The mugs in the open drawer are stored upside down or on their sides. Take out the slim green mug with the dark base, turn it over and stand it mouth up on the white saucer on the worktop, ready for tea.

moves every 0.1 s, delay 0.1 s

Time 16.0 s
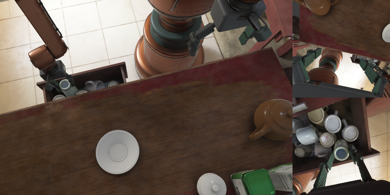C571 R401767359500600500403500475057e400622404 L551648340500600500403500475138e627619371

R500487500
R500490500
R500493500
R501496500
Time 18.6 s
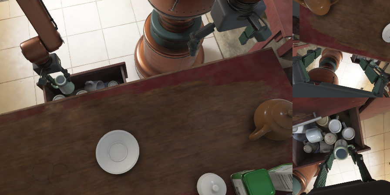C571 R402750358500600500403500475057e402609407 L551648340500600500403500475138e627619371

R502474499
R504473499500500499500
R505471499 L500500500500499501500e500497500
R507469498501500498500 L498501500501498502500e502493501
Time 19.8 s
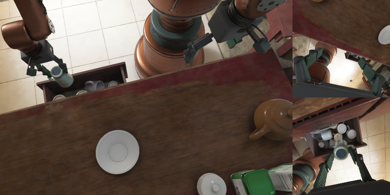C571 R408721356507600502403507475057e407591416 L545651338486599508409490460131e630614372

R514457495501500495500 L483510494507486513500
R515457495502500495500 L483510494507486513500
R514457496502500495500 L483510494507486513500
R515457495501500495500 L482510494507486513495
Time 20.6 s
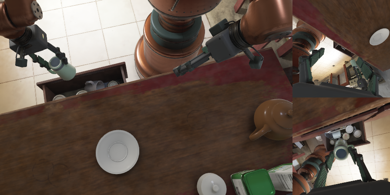C571 R416697353516599504404517476057e410582425 L535657334459590513428477434122e634624372

R517464491502500494500 L483509493508486513500
R519467489502500493500 L483509493508486513496
R521472487502500493500 L482509494508486513500
R523475484501500493500 L482510494507486513497
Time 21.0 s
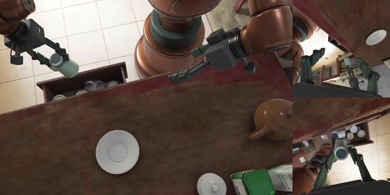C571 R421686350522597506406523476057e410582427 L530660332445583513442474423119e636632373

R526480482502500492500 L482510494507486513500
R528484479502500491500 L483510494507486513500
R531488477502500490500 L483509493507486513500
R532491475502500490500 L483510493507486513496
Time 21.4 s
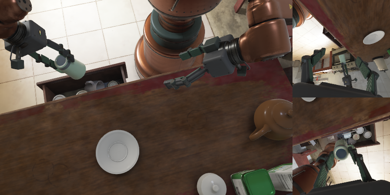C571 R430679344531595508408532477057e409585424 L523664329432572510460474412116e638640374

R534492474502500489500 L482509493507486513500
R534493474502500489500 L483510494507487513497
R535494473502500489500 L483510493507486513500
R534495473502500489500 L483510493508486513500
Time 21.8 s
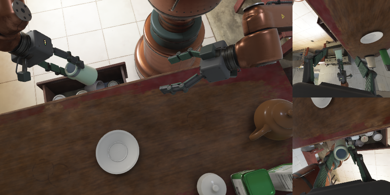C571 R440677337541591511412543478057e406592416 L518667327422562504477477406109e639648376

R535495473502500489500 L483509493508486513500
R535495473502500489500 L484509493508486513496
R534495473502500489500 L483510494507486513500
R534495473503500489500 L483510494507486513497
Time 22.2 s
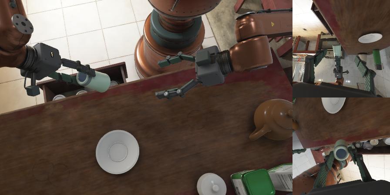C571 R450676328551585513418553479057e405600407 L513670325414551497494483402105e640657378

R534494472503500489500 L483510493507486513500e498528510
R534494473503500489500 L483510493507486513500
R533495474502500490500 L484509493507487512500
R530495476502500491500 L485508494506487511497
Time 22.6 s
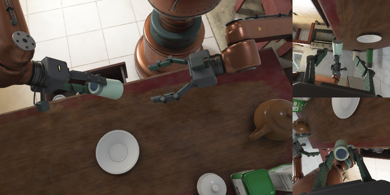C571 R461674320560578516424562481057e405609397 L507673322409540487510491401103e639666381

R526496479501501492500 L487507496505489510500e489532512
R521497483501501493500 L489506497504491508500e487533513
R516498488 L492503497503493506500e487530512
R511498492500500496500 L495502498502495504500e487525510
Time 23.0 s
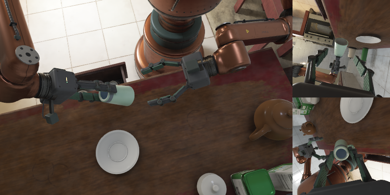C571 R469673313567573517430569482057e407616390 L503676321408532479522498402100e636675385

R507498496 L498501499e491517507
hold
L500500500500500501500
hold
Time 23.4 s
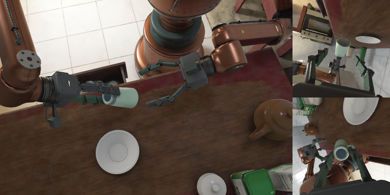C571 R471673312568571517431570482057e408618387 L502676320408530476525500403100e633681387

hold
hold
L498500500e496503501
L495501500500500500497e490507502
L490503498e481513504
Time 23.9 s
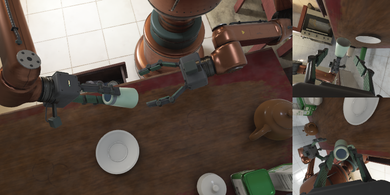C571 R471673312568571517431570482057e408618387 L502676320407529476525500403100e633682387

L484504497500500500496e473517505
L480506495
L475507494500500500497
L473509493
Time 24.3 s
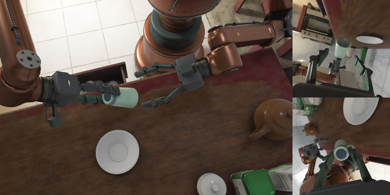C571 R471673312568571517431570482057e408618387 L498677319407529477524500403095e626686388

L472510493500499500497
L472510492
L472510493
L474508493
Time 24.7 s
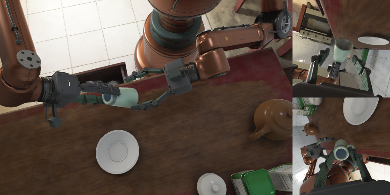C571 R471673312568571517431570482057e408618387 L490680317407529477525500403089e618686387

L477507494500500500497
L483505495
L488504497
L493502499
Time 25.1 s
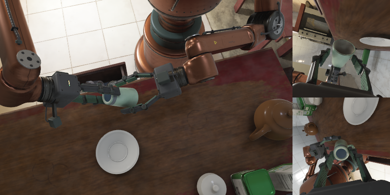C571 R471673312568571517431570482057e408618387 L482683314407529477525500403086e610685386

hold
hold
hold
hold
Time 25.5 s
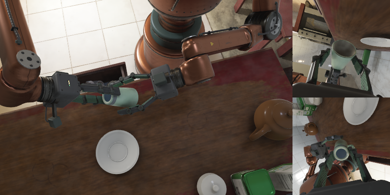C571 R471673312568571517431570482057e408618387 L480684314407529476525500403086e609685385

hold
hold
L501499501
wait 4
L501499500500500500460
L501499500500500500460
L501499500500500500460
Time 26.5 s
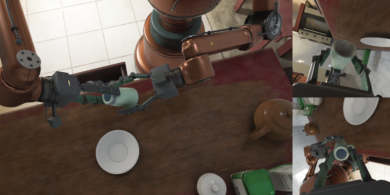C571 R471673312568571517431570482057e408618387 L480683314407529476525500403084e609685386

L501499501500500500460
L500499501500500500460
L500499501500500500460
L500499501500500500490
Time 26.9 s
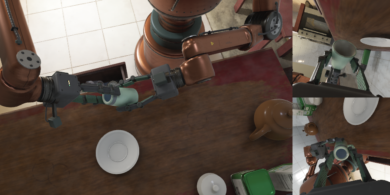C571 R471673312568571517431570482057e408618387 L481683314407529476525500403064e609685385

L500499501500500500490
L500499501500500500490
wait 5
R501500500500500500519
hold
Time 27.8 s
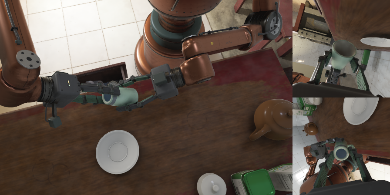C571 R471673312568571517431571482057e408618387 L480683314407530476525501403063e609685386

hold
hold
L501499500
hold
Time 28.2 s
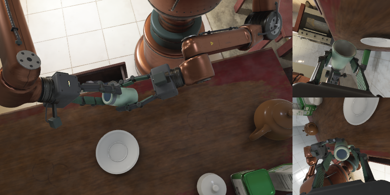C571 R471673312568571517431571482074e408618387 L480684314407530477525501403063e609685385

R499498501500500500509
R497496500
R493492499500500500513
R489486498
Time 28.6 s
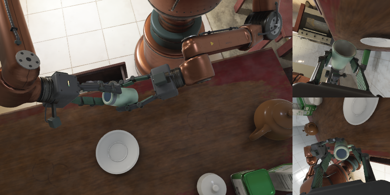C571 R470673312568571517431571482085e408618387 L480684314407530477525501403063e609685385

R484481497500500500507
R479476496
R474474497500500500508
R470474498
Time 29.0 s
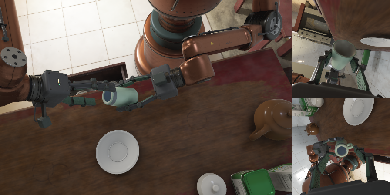C571 R465667310568571517432571482096e408617387 L480684314407530476525501403063e609685385

R466474502500500500511
R461475506
R457476511500500500515
R453477515
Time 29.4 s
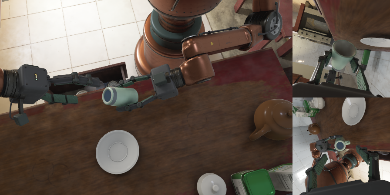C571 R455660311569571517432571482111e408615388 L480684314407530477525501403063e609685386

R450479517501500500515
R449479518
R451480518501500500513
R454481516
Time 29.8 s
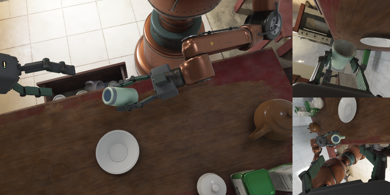C571 R439653315569570517432571483130e407612392 L480684314407530476525501403063e609685385

R462484514500499501506
R472488511
R482492507
hold
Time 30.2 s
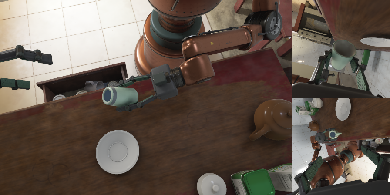C571 R428648319569571517432571482138e407611393 L480684314407530476525501403063e609685385

hold
hold
hold
L501498500498500500500
L501498499497501499500
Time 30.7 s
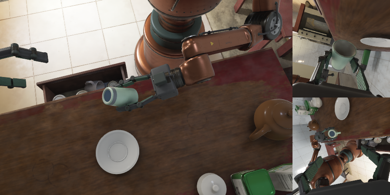C571 R426648320568571518431571482138e407611393 L480684314407530477525501403063e609685385

L500498498495502497500
L500499496493503496500
L500499495489505494500
L500499493486506492500
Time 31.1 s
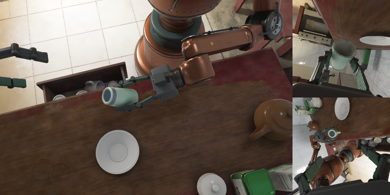C571 R426648320568571518431571482138e407611393 L480683313408531477523496403063e609684384

L500499491483508490500e501474485
L500499490482509489500e500471484
L500499490481509488500e498471484
L500499489480509488500e497472486
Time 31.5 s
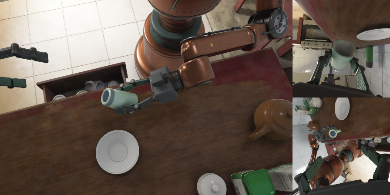C571 R426648320568571518431571482138e407611393 L480683311409536478515479403063e609677381

L500499489480509488500
L500499489480509488500
L500499489480509488500
L499499490480509488500
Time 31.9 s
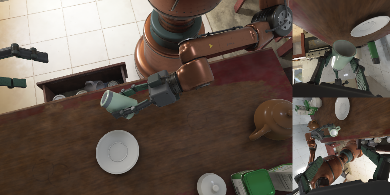C571 R426648320568571518431571482138e407611393 L480684307412543479501458409063e608669377

L499498489480509488500
L500499489480509488500
L500499489480509488500
L501499489480509488500
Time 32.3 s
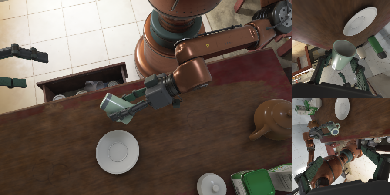C571 R426648320568571518431571482138e407611393 L479684304416550477486441421063e605662374

L500499489480509488500
L500498489480509488500
L499499489480509488500
L499498489480509488500e492480495
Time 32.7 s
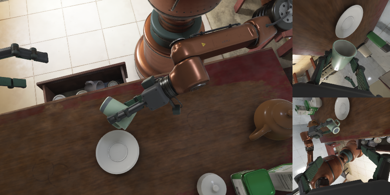C571 R426648320568571518431570482138e407611393 L479684300421556474470428437063e602657372

L500499489480509488500
L500498489480509488500
L501498489480509488500
L500498490480509488500
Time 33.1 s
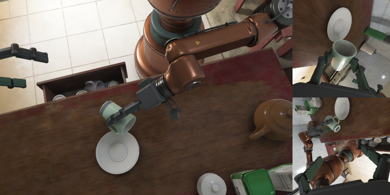C571 R426648320568571518431571482138e407611393 L479684297426560470455422456063e600651371

L500498489480509488500
L500499489480509488500
L500499489480509488500
L500498489480509488500
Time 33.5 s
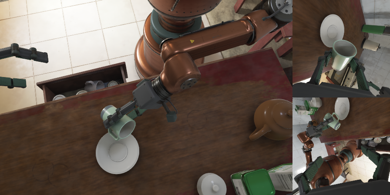C571 R426648320568571518431571482138e407611393 L479684294430562465443422475063e597647370

L500498489480509488500
L500498489480509488500e493488499
L499498489480509488500
L499498489480510488500
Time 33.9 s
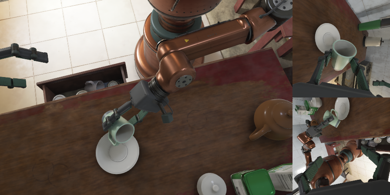C571 R426648320568571518431571482138e407611393 L479684290435563457430428500063e595644370

L499498489480510488500
L500498489480509488500
L500498489480509489500
L500498489480509489500
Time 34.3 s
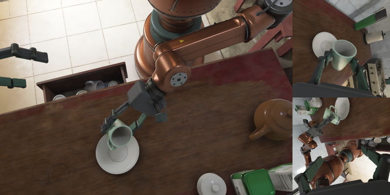C571 R426648320568571518431571482138e407611393 L478683286439562451423440522063e592641370

L500498489480509488500
L499498489480509488500
L499498490480509488500e495496500
L499498490480510488500e495497500
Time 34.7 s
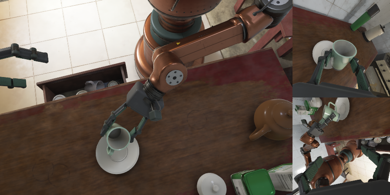C571 R426648320568571518431571482138e407611393 L478683282441558444419457540063e591641370

L500499490480509488500e496498501
L500499489481509489500
L500500490482508490500
L499502491484508491500
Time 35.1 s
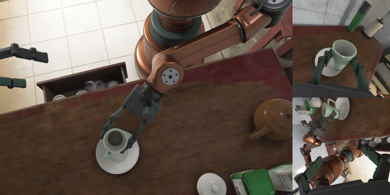C571 R426648320568571518431571482138e407611393 L478683279443553438420478555063e589640371

L500505491486506492500
L500508492489505493500
L500511493492504495500
L500513495
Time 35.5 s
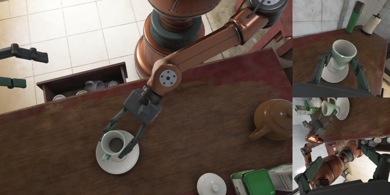C571 R426648320568571518431571482138e407611393 L477685276443549434423495563063e587642371

L501513495497501499500
L500511497
L500508498
L500505499
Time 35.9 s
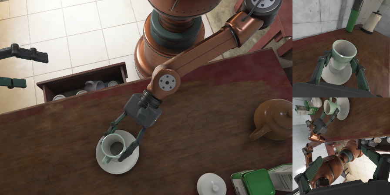C571 R426648320568571518431570482138e407611393 L477689274443547433424500565063e585646372

hold
hold
hold
hold
